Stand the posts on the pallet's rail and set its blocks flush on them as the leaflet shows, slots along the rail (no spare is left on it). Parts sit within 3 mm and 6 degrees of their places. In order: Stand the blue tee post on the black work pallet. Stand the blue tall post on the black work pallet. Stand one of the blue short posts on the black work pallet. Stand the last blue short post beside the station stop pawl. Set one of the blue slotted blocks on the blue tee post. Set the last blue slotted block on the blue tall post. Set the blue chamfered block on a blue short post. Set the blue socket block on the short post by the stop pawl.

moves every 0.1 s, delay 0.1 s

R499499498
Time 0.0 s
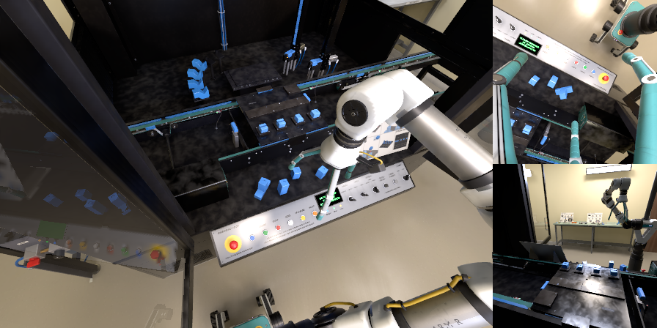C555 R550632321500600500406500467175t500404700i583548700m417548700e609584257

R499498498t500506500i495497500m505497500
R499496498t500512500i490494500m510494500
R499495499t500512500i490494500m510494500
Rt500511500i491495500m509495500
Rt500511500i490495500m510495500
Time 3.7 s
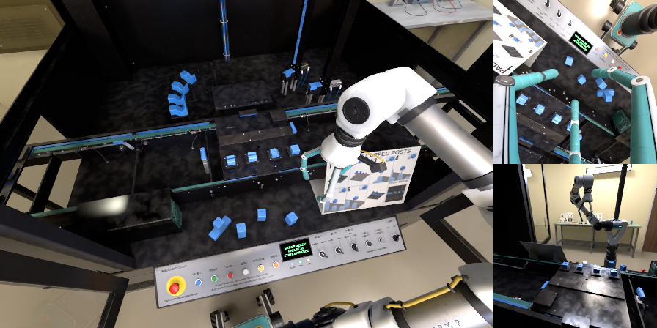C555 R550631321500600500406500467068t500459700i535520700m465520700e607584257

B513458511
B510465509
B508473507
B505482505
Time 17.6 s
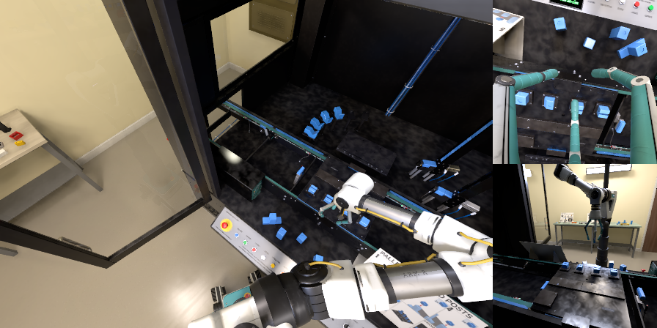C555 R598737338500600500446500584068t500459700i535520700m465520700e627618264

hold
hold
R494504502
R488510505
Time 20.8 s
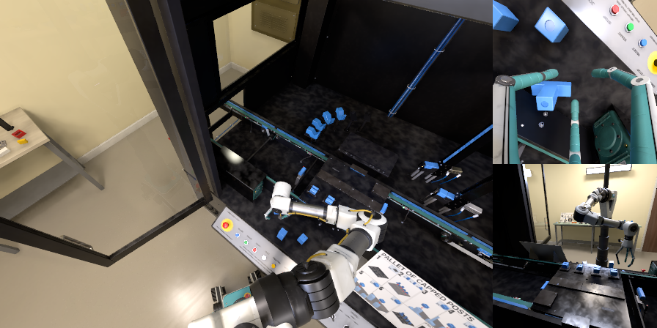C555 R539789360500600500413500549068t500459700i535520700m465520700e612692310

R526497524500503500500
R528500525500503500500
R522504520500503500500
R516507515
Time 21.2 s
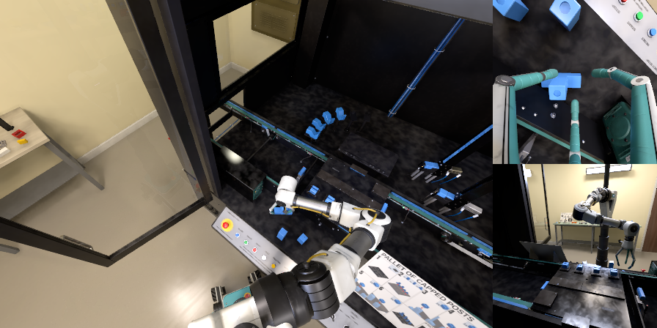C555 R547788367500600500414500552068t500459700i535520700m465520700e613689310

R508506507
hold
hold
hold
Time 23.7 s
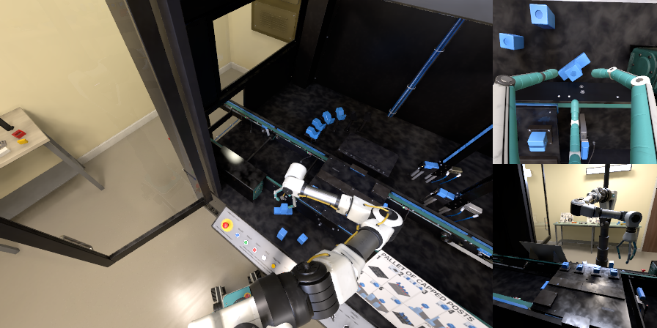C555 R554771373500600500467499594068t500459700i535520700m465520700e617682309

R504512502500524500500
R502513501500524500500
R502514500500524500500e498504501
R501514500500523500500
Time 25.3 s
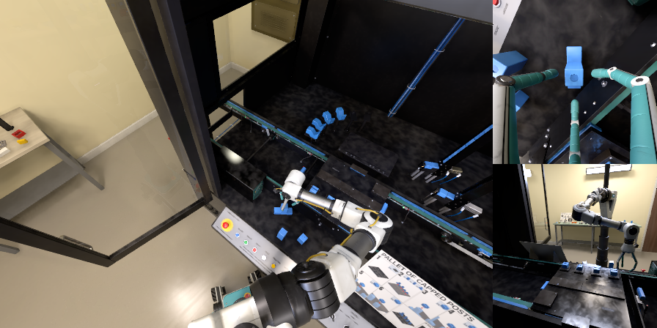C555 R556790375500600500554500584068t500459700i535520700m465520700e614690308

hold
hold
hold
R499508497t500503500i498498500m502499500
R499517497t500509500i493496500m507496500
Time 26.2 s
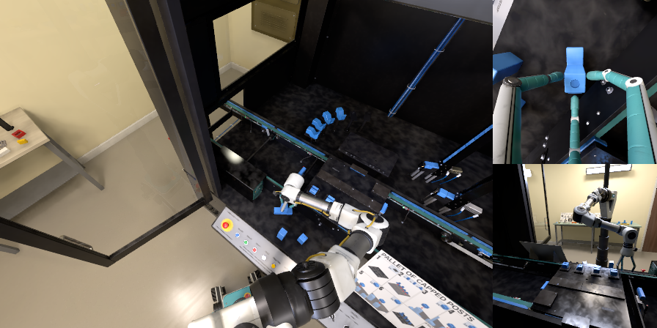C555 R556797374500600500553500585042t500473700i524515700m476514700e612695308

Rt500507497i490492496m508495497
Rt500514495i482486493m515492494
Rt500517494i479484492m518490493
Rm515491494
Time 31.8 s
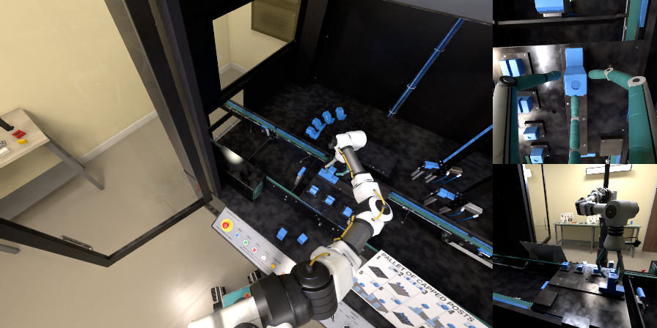C555 R623757413498600504595500530058t500463699i533518699m472517698e610680318

Rm496502501
Rt500499501
R499497498i499500500
R499493498
R499487497
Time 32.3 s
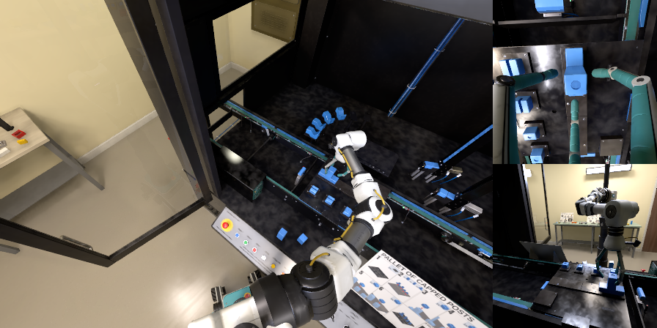C555 R624757413498600504595500530068t500460700i535521699m466520699e610680318

R498479496
R495474494
R486475486
R478480477
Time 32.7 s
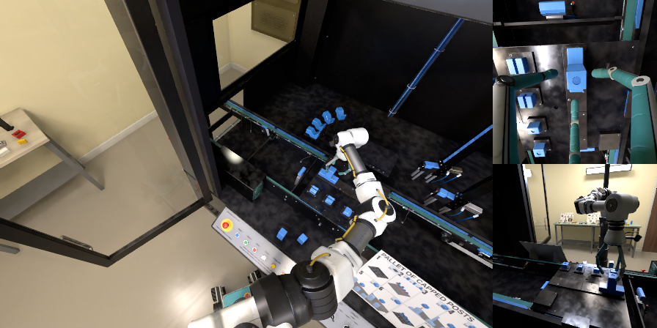C555 R623751412498600504595500530068t500460700i535521699m466520699e611678317

R471488469
R468496465500499500500
R466503464499494500500
R466506465499487500500
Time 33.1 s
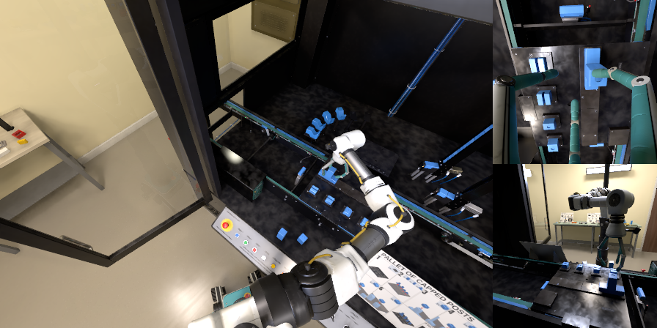C555 R614748403499600504595499531068t500460700i535521699m466520699e619673308

R466508465499482501500
R466508465499478501500
R467508465499477500500
R467508465499476500500
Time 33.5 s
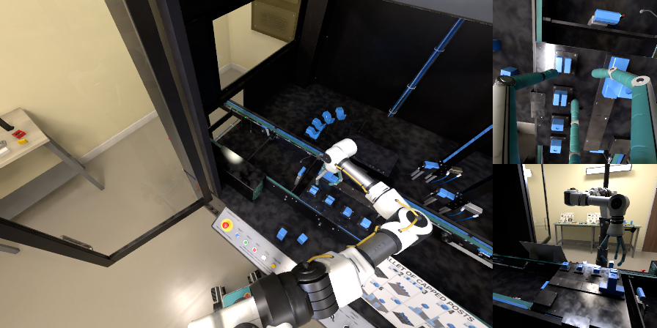C555 R601751390499600503585499553068t500460700i535521699m466520699e625663300

R467508466500476500500
R467508466500476500500
R467508465500476500500
R467508465499477500500
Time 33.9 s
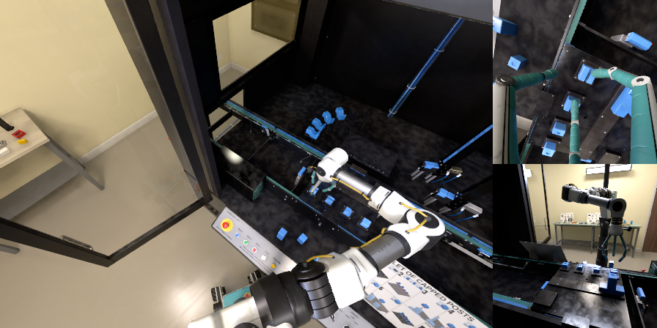C555 R591754381499600503569498572068t500460700i535521699m466520699e627658297

R467508466499477500500
R466509466499477500500
R467511466499476500500
R467512467500476500500
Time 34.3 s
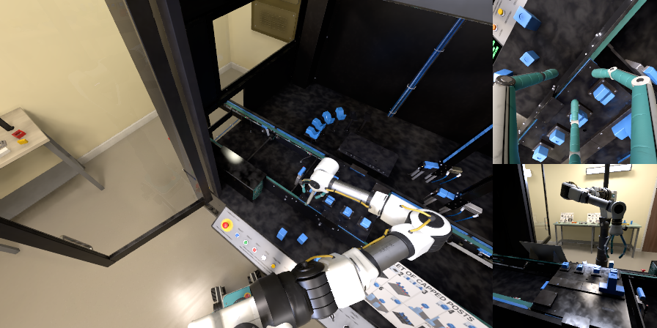C555 R579758368499600502544499590068t500460700i535521699m466520699e628654295

R469515467500476499500
R469517467500476499500
R469518468499476500500
R470520468499477500500
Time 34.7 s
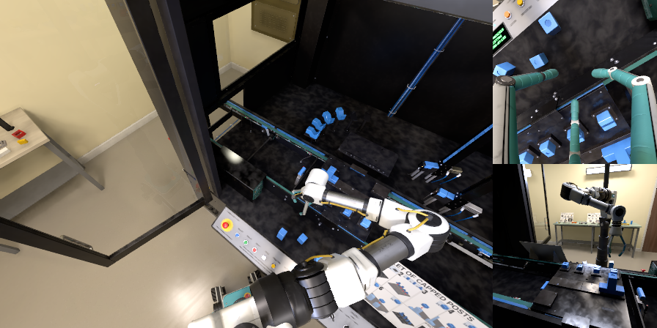C555 R569764357500600501516499599068t500460700i535521699m466520699e628656295

R471522469499477500500
R471524470500477499500
R472526471500476499500
R472527471500477500500
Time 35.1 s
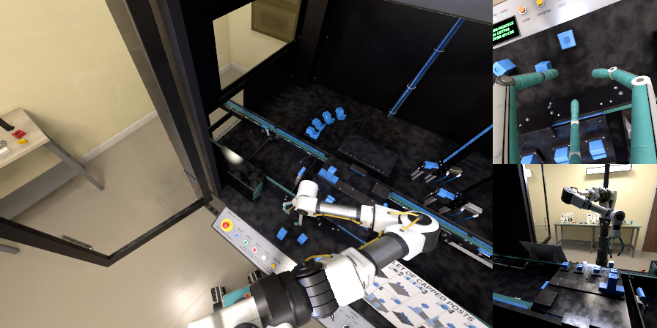C555 R559772348500600501489499599068t500460700i535521699m466520699e627664297

R474529472500480500500
R476530474500485500500e494527503
R480530478500491500500
R484528484
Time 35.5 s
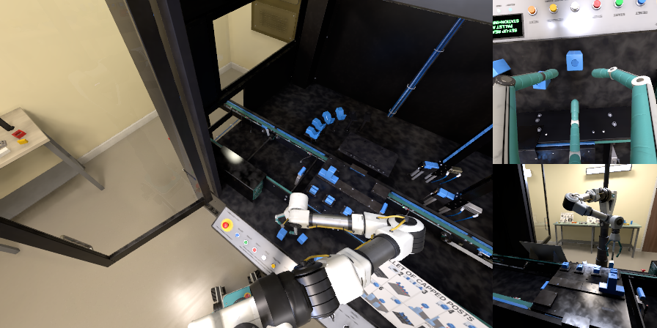C555 R552781340500600500470500596068t500460700i535521699m466520699e625672298

R490525489
R494520493
R497512496
hold
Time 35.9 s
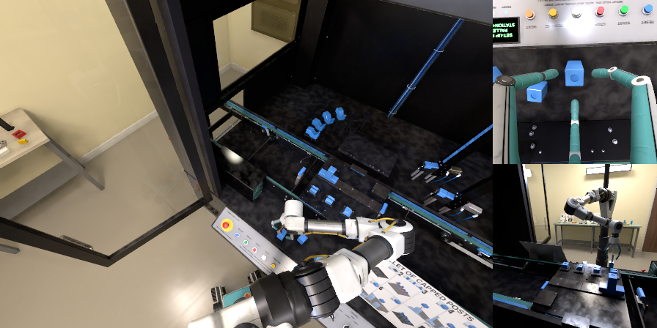C555 R549790336500600500468500595068t500460700i535521699m466520699e623681298

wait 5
R500499499
hold
hold
R500508500t500506500i495497500m505497500
R501517500t500512500i491494500m510494500
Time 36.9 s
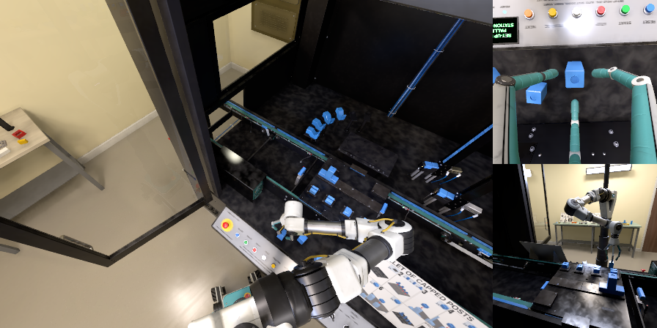C555 R549791336500600500469500595068t500460700i535521699m466520699e623681298

R500521499t500513500i490494500m510494500
R500518499t500513500i490494500m510494500
R499511499t500506500i490494500m509495500
Rt500500499i501500500m504498500
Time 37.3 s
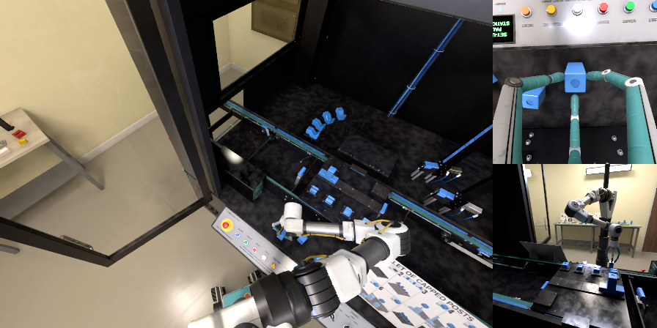C555 R550798337500600500469500595040t500474700i524515700m478513699e622686298

Rt500504499i499498499
Rt500511497i492493497m507496497
Rt500517496i482488495m515491495
Rt500519495i477484492m519489493
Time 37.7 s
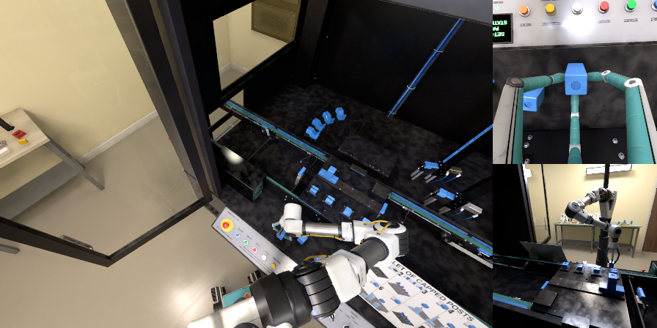C555 R550799337500600500469500595037t500476700i524516700m482511699e622686298

Rt500513497i483488495m511493496
R500498499i484487495
R500493500
R501487501
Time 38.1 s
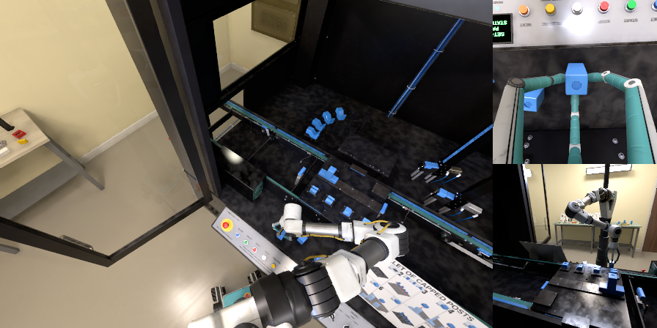C555 R550798337500600500469500595034t500477699i523516700m484510698e622686298

R502476503
R505466505m511495497
R511455509
R518447511t500513496i483486494m512494496
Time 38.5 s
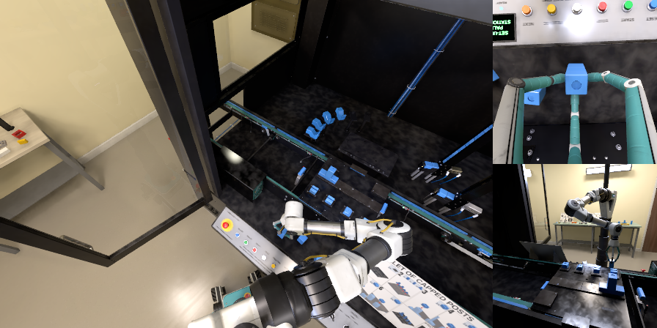C555 R551792338500600500469500595034t500477699i523516700m484510699e623681298

R527443514t500515495i481484493m515492494
R535442515500499499500t500516495i479483492m517491494
R542446517t500517495i478482491m517491493
R546449518i478482492
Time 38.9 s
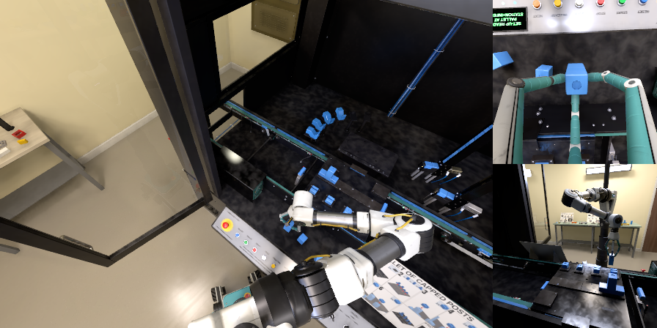C555 R559775342500600501468500595034t500477699i524516700m484510698e627663296

R550453519i479483492
R552455520500499500500e501447477
R554460522
R556464525
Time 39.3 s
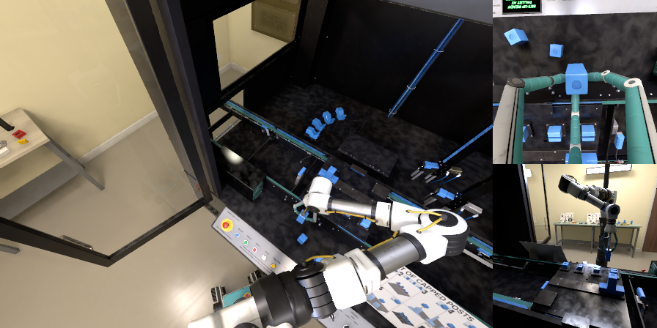C555 R575759349501600500467500595033t500477699i524515700m485510698e629641289

R558471528
R559476531499499500500
R559483533
R559488535500499499500
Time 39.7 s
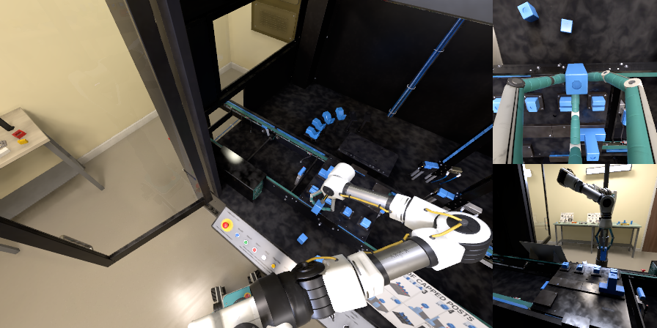C555 R598747360500600500466500594033t500477699i524515700m485510698e629633284

R559492536
R559494537
R559496537
R559498538501499499500
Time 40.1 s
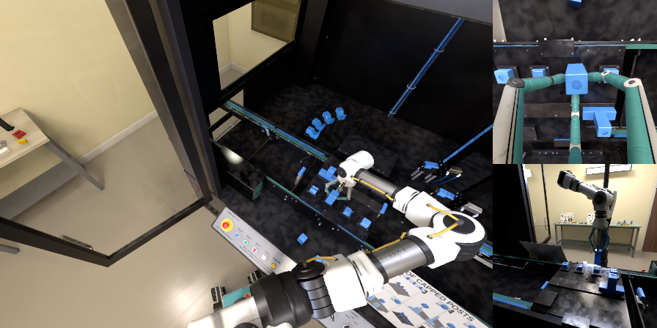C555 R615745371500600500466500594033t500477699i524515700m485510698e629637287

R558502539
R555507539
R547513535
R537518529
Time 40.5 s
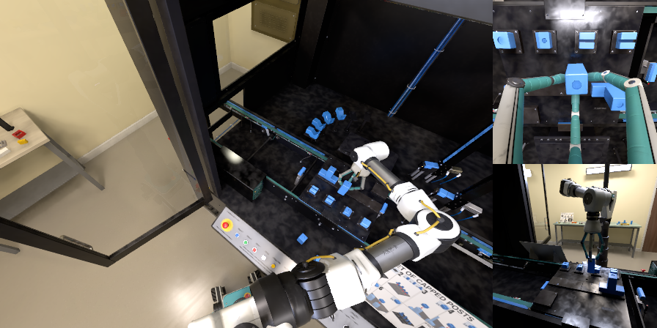C555 R635746385500600500465500594033t500477699i524515700m485510698e628652294

R525518521
R516515515
R507508508i478483492m515492495
R502503502
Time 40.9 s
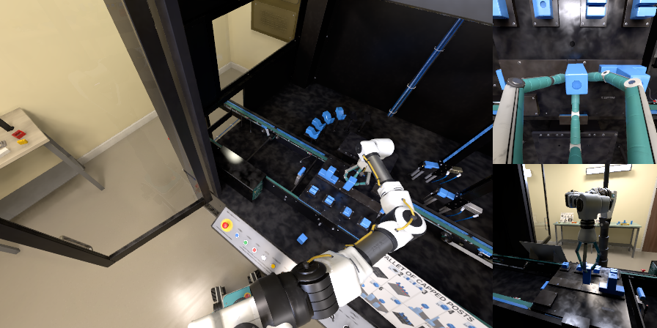C555 R646753394500600500465500594033t500477699i524515700m485510698e621671305

R500499499500500499500
hold
hold
hold
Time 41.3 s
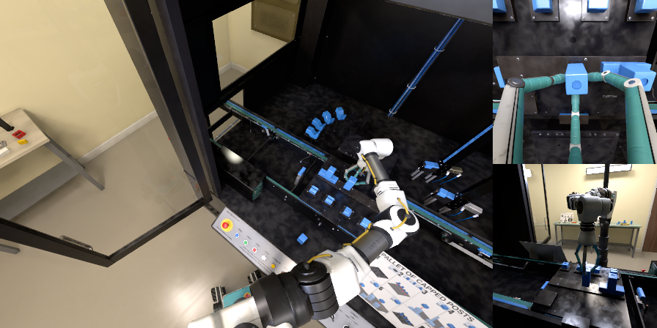C555 R647754395500600500465500594034t500477699i524515700m485510698e620672306

R500501496500502501500
R500504495500504502500
R500506496
R500505497
